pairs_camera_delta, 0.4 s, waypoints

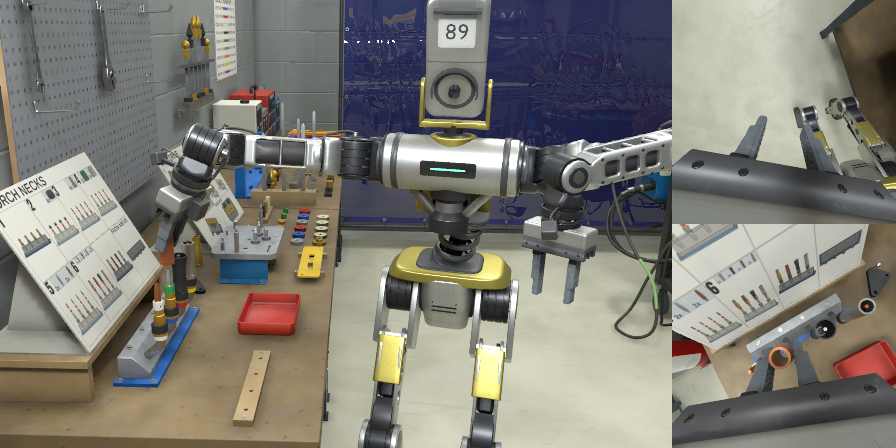R -315 34 1221, -41 82 39, 33 -27 91, 26. L 376 117 1136, -1 96 29, -72 -21 66, 47. Base. Camera 618, 1 -96 -29

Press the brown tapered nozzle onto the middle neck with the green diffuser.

R: position x=+1 y=+12 z=+4 grip=-26 | L: position x=+0 y=+0 z=+0 | base forward=+0 left=+0 turn_left=+0.0
